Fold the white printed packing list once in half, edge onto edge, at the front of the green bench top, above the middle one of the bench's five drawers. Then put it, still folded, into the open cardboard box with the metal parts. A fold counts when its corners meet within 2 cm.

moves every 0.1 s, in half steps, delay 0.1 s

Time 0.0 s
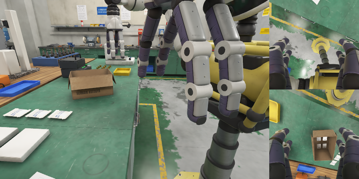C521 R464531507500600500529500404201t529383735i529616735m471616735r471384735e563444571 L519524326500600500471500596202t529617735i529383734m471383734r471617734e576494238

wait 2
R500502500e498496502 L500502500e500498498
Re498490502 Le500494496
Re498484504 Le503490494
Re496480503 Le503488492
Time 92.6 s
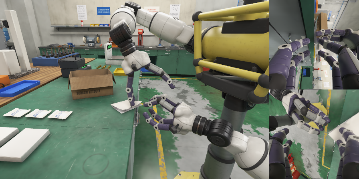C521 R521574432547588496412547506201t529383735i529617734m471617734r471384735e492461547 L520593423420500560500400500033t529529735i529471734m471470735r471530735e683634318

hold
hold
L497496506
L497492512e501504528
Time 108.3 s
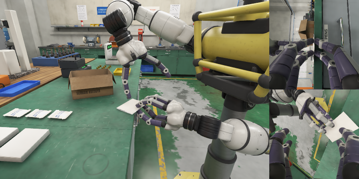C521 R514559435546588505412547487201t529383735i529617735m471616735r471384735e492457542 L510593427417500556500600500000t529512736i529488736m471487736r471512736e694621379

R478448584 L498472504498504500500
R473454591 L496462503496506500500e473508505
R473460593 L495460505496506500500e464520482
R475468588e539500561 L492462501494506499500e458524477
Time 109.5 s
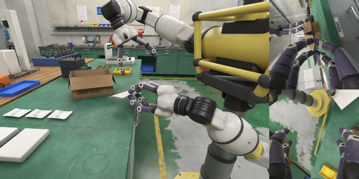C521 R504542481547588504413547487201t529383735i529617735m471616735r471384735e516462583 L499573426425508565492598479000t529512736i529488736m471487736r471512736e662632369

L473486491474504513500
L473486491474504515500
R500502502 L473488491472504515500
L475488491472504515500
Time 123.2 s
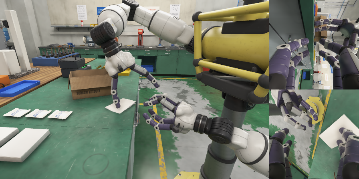C521 R501574431546589506412546488201t529383735i529616735m471617735r471384735e488459534 L519592421417500556500400500042t530533734i529466735m471467734r471534735e693632335

R530502500
R528502499
R528500499
R528500501
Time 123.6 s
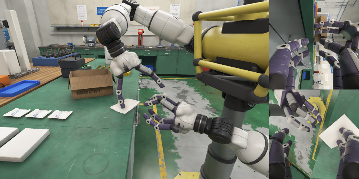C521 R507574431546589506412546488201t529383735i529616734m471617734r471384735e489458535 L519592421417500556500400500042t530533734i529466735m471467734r471534735e693632335

R526500501
R522500501i500501500
R520500500
R516500500
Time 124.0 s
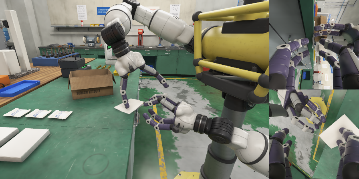C521 R513574431546589506412546488201t529383735i529617734m471617734r471384735e489457535 L519592421417500556500400500042t530533734i529466735m471467734r471534735e693632335

R510500499i500499500
hold
hold
hold
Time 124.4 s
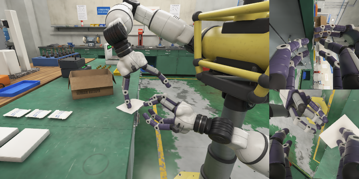C521 R515574431546588506413547488201t529383735i529617734m471617734r471384735e490457535 L519592421417500556500400500042t530533734i529466735m471467734r471534735e693632335

hold
L495500505e498502516
L489500509e494502530
L482500514e491500537
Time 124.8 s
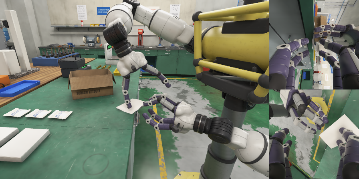C521 R515574431547588506413547488201t529383735i529617734m471617735r471384735e489457535 L519592422417500556500400500042t530533734i529466735m471467734r471534735e693632336

Rm500501500 L480502516e489498539
L478502515e490498549
L478502515e491496557
L478502517e489496555
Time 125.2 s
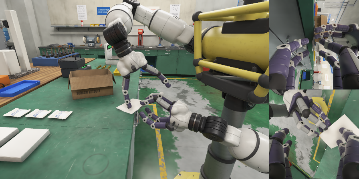C521 R515574431547588506413547488201t529383735i529617734m471617735r471384735e489457535 L514593425417500556500400500042t530533734i529466735m471467734r471534735e691632345

L478500517e490494549
L482500514e492494545
L487500510e495494538
L493502505
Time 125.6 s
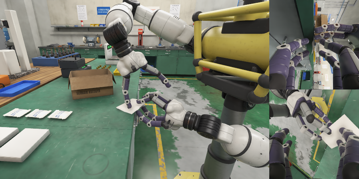C521 R515574431547588506413547488201t529383735i529617734m471617735r471384735e490457535 L510593429417500556500400500042t530533734i529466735m471467734r471534735e688631354

hold
hold
Lt500496500i500504500m500504500r500495500
L498500500
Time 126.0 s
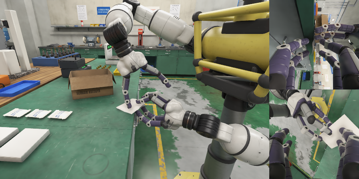C521 R515574431547588506413547488201t529383735i529617734m471617735r471384735e490457535 L510593429417500556500400500041t530533734i529467734m471467734r471534735e688630357

Lt500496500m500504500r500495500
Lt500499500i500501500m500501500r500499500
Lt500497499i500505499m500504499r500495498
Lt500494498i500509497m500509497r500491497
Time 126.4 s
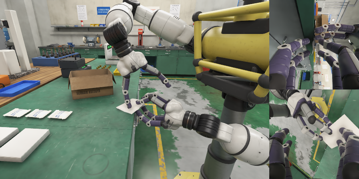C521 R515574431547588506413547488201t529383735i529617734m471617735r471384735e490457535 L510593429417500556500400500034t530529734i529470734m471471734r471529735e688630357

Rm500500499 Lt500492497i500512496m500511496r500488496
Lt500494498m500509497
L500500500t500498500i500503500m500502500r500497500
Lt500502503i500496504m500497504r500504504
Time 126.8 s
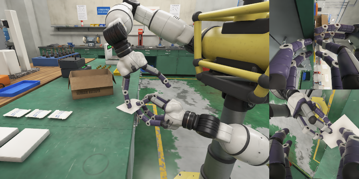C521 R515574431547588506413547488201t529383735i529617734m471617734r471384735e490457535 L509593429417500556500400500015t530521731i529481730m471481731r471518731e688631357

Rm500500501 Lt500502503i500496504
Lt500504501i500495502m500495502r500505502
Lt500498499i500502500m500503499r500496499
L498502500t500493498i500508498m500509497r500490497
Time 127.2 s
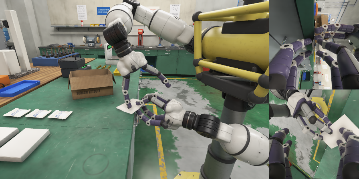C521 R515574431547588506413547488201t529383735i529617734m471617735r471384735e490457535 L509593429417500556500400500022t530525734i529477734m471477734r471523734e688630357

Lt500491498i500511497m500512496r500487496
Li500509497
Lt500504502i500494503m500494503r500508503
Lt500501503i500496504m500497504r500505504
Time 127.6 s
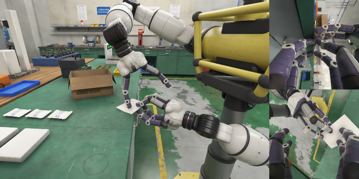C521 R515574431547588506413547488201t529383735i529617734m471617735r471384735e490457535 L509593429417500556500400500003t530516732i529487731m471487731r471512731e688631357

Lt500502501i500497502m500497502r500502501
Lt500495498i500506498m500507497r500491497
Lt500492497i500511496m500512495r500486495
Lt500494499i500507498m500508498r500491498
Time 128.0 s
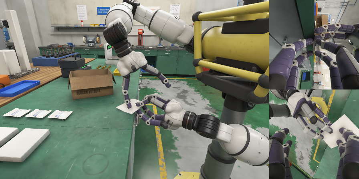C521 R515574431546588506413547488201t529383735i529617734m471617735r471384735e490457535 L509593429417500556500400500005t530516733i529486732m471486732r471512732e688631357

Lt500495499i500506498m500508498r500492498
Rm500500499 Li500506498r500492497
Lt500495499i500507498m500509497r500491497
hold
Lt500495498
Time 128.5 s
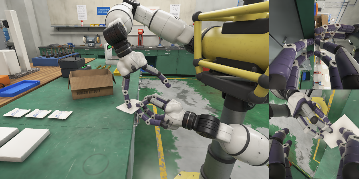C521 R515574431547588506413547488201t529383735i529617734m471617734r471384735e490457535 L509593429417500556500400500000t530514733i529489732m471487733r471511733e688631357

Lt500494497i500508497m500510496r500490496
Rm500500501 Li500509497m500511496
Ri500500501
Lt500494498
hold
Lr500489496
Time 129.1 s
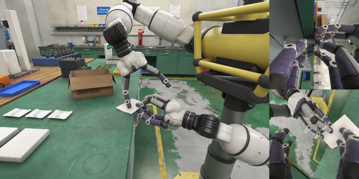C521 R515574431547588506413547488201t529383735i529617735m471617735r471384735e490457535 L509593429417500556500400500000t530514734i529489733m471487733r471511733e688631357

hold
hold
Lt500493497
Ri500500499
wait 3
Rm500500499
hold
hold
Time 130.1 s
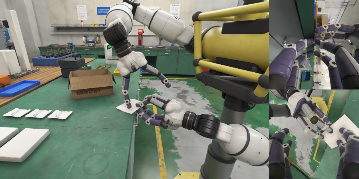C521 R515574431547588506413547488201t529383735i529617734m471617735r471384735e490457535 L509593429417500556500400500000t530514734i529489733m471487734r471511734e688631357

hold
Ri500500501 Lt500495498i500506498m500508497r500492497
Rm500500501 Lt500497499i500503499m500505498r500495498
Lt500498499i500502499
Lm500504499r500496499
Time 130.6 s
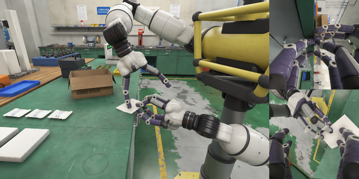C521 R515574431547588506413547488201t529383735i529617735m471617734r471384735e490457535 L509593429417500556500400500000t530514734i529489733m471486734r471511734e688631357

hold
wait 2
R500498500
R500480502i500500499
R498458502t500501500i500499500m500499500r500501500
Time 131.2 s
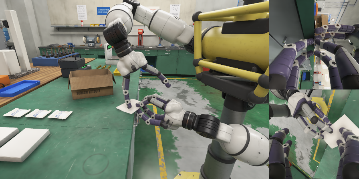C521 R515574431547588506413547488201t529383735i529617735m471617735r471384735e490457535 L509593429417500556500400500000t530514734i529489733m471486734r471511734e688631357

R494444503500498500500t500505501i500493502m500492502r500507502 Li500502500
R490440503t500505500i500496500m500495500r500504500
R481436504500496504500t500511499i500489499m500490499r500511499e515478510
R473432505499492506500t500510500i500492499m500491499r500509499e517476510 L500498502t500497499i500503499m500505498r500495498
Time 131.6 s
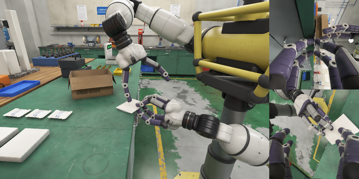C521 R514563432546588506413547487198t529388735i529612736m471611736r471388736e493453538 L509593429417500556500400500000t530514734i529489733m471486734r471511734e688631357

R465430508499490508500t500509500i500490499m500490499r500510499e517472506 L500486502498502500500
R457428507499490508500t500506500i500489500m500489500r500511500e518472504 L500472502498504502500m500506498
R449430508501492508500t500506500i500489500m500489500r500511500e516474500 L500462500498506502500m500505498
R445436507501492510500t500506500i500489500m500489500r500512500e514478498 L500462502496508503500i500502499
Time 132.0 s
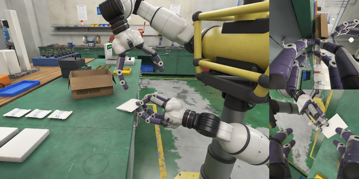C521 R506548433541591506411541480174t529399735i529599735m471599735r471401735e497448541 L509590429418500557501400501000t530514734i529489733m471486734r471511734e686631357

R442442509501490510500t500507500i500489500m500489500r500512500 L496460502491510507500i500503499
R442450511501490510500t500507500i500489500m500489500r500512500 L490458499489512511500i500502499
R439456509499490510500t500508500i500489500m500489500r500512500 L480458498486514512500i500503499
R439460507499490510500t500508500i500489500m500488500r500512500 L474460499482516516500t500496499i500504499m500507498r500494498
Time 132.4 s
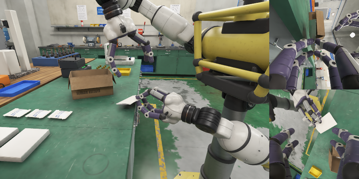C521 R494536436534594507410535474151t529408735i529585735m471585735r471416735e500444542 L509582430422500562505400507000t530514734i529489733m471486734r471511734e677634354

R441466507501492510500t500509500i500489500m500488500r500512500 L470464498482518518500t500495498i500505498m500508497r500492497
R441470505501492510500t500509500i500488500m500488500r500512500 L470470496482518518500t500494498i500507497m500509496r500491496
R445476505501494510500t500510500i500488500m500488500r500512500 L474476497481514522500i500509497m500511496r500489496
R453482504499494510500t500510500i500488500m500488500r500512500 L478482499483512524500i500507497m500509496r500490496
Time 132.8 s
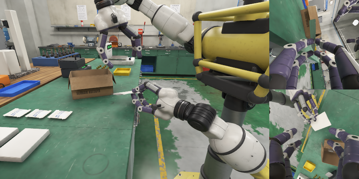C521 R481528437528596508410529468127t529419735i529572735m471571735r471430735e500442541 L503574430430500571519404519000t530514734i529489733m471487734r471511734e655639338

R471490503t500510500i500488500m500488500r500512500 L480482500484512528500i500508497m500511496r500489496
Rt500509500i500488500m500488500r500512500 L478484499484512528500t500492497i500510496m500512495r500488495
R498502500t500511500i500488500m500488500r500512500 L476486499482512528500
Rt500511500i500488500m500488500r500512500 L478486497482512528500
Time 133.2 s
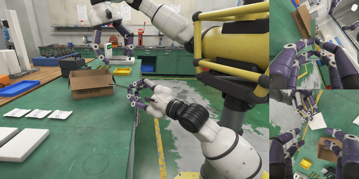C521 R474525438524597508410525465100t529431735i529558735m471557735r471445735e501441540 L499570430436497577538412528000t530514734i529489733m471487734r471511734e639638319

Rt500512500i500488500m500488500r500512500 L480488498485514526500
Rt500512500i500487500m500488500r500512500 L480490498485514526500
Rt500512500i500489500m500495500r500505500 L482490498485512526500
Rt500513500i500494500m500495500r500505500 L482488498482512528500
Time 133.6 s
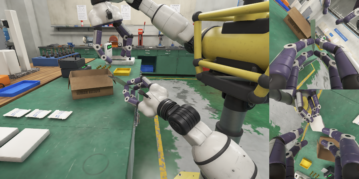C521 R474525438523597508410525465071t529446735i529543735m471542735r471459735e501441540 L495567430444495583557426534000t530513734i529489733m471487734r471511734e622632300

Rt500513500i500497500m500496500 L484490500483512526500
Rt500504499i500493499m500493499r500507499 L484492500485512524500
Rt500511496i500481494m500480494r500519494 L486494500485510524500
Rt500504499i500495499m500495499r500504499 L486494498485510522500
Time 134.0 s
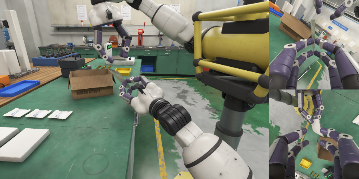C521 R474525438523597508410525465049t529461735i529536735m471536735r471464734e501441540 L491565431452495587573443537000t530513734i529489733m471487734r471511734e607622284

Rt500511498i500490497m500490497r500510497 L486496498485510522500
Rt500498502i500512503m500511503r500489503 L486498498487510521500
L488500499487510521500
Rr500490503 L492498499488510519500
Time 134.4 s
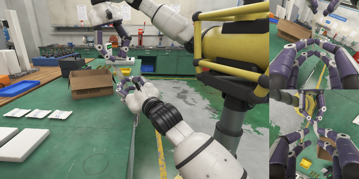C521 R474525438523597508410525465030t529469733i529525732m471526732r471474732e501441540 L489564431458497591584460537000t530513734i529489733m471487734r471511734e597613274

Ri500504501 L492498499488508517500
L494498499490506515500
L496500502493504507500
hold
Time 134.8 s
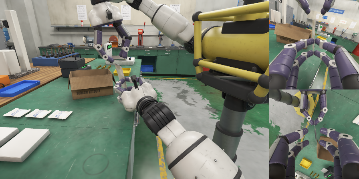C521 R474525438523597508410525465046t529464734i529536734m471535734r471465735e501441540 L487564431464499593590475535000t530513734i529489733m471487734r471511734e591606270

Lt500494497i500508497m500510496r500490496
Lt500496499i500505499m500507498r500493498
Lt500497499i500503499m500505498r500495498
R500506500e494508501
R502516500500498500500 Li500504499m500506498r500494498
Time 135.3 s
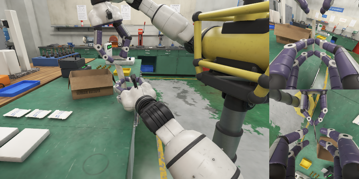C521 R474525438523597508410525465046t529464734i529536734m471536734r471465735e501441540 L487564431464500593591476535000t529514735i529489734m471486734r471511735e590606269

R504528502500496500500
R505536505498496500500
R505538505498494500500
R506536503498494500500 L500500500t500496498i500504498
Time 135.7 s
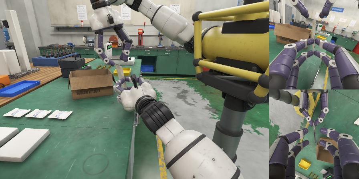C521 R475531438523597508410525463046t529464734i529536734m471536734r471465735e499444541 L487564431464500593591476535000t529514735i529489734m471486735r471511735e590606269

R506532501498496498500
R504528502498496500500
R502520504
R502510502
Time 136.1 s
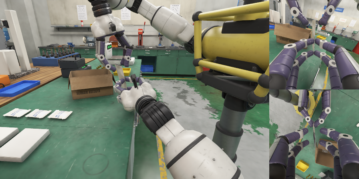C521 R476538439523597508412525459046t529464734i529536734m471536734r471465735e498446542 L487564431464500593591476535000t529514734i529489734m471486735r471511735e590605269

hold
hold
R500500500t500504500i500495500m500496500r500505500
hold
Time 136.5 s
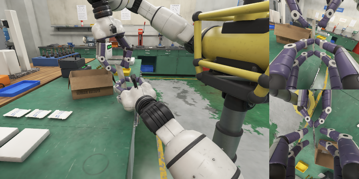C521 R476539439523597508412524459046t529464734i529536734m471536734r471465735e498447542 L487564431464500593591476535000t529514734i529489734m471486735r471511735e590606269

Rt500504500i500495500m500496500r500505500
Rt500504500i500496500m500496500r500503500
Rt500502499i500497499r500504499
Rt500502500i500498500r500501500
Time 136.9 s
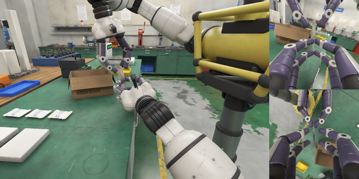C521 R476539439523597508412524459034t529470734i529530734m471531734r471470735e498447542 L487564431464500593591476535000t529514734i529489734m471486735r471511735e590606269

Rt500502500i500496499m500497499r500505499
Rt500501501i500500501m500499501r500500501
Rt500501499i500497499m500496499r500504499
Rt500504501i500497501m500497501r500503501
Rt500504500i500496500m500496500r500505500
Ri500497501m500497501
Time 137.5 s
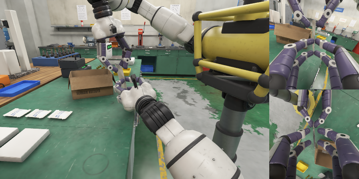C521 R476539439523597508412524459026t529474734i529526734m471526734r471475734e498447542 L487564431464500593591476535000t529514734i529489734m471486735r471511735e590606269

Ri500498499m500498499r500503499
Rt500505499i500493498m500494498r500506498
Rt500501499i500498499m500498499r500502499
Rt500503499i500495499m500494499r500505499
Rt500503501i500498501m500498501r500502501
